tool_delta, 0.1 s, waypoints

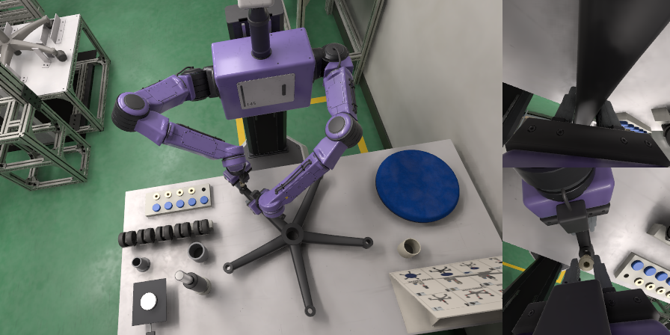R -144 1095 489, 0 100 0, -72 0 -69, 28. L -106 1185 450, -39 83 40, -72 0 -70, 36. Base. Camera 1211, -8 89 45, 100 9 0

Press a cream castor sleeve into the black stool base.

R502501508500500499473 L500500500499500499490 B500500500
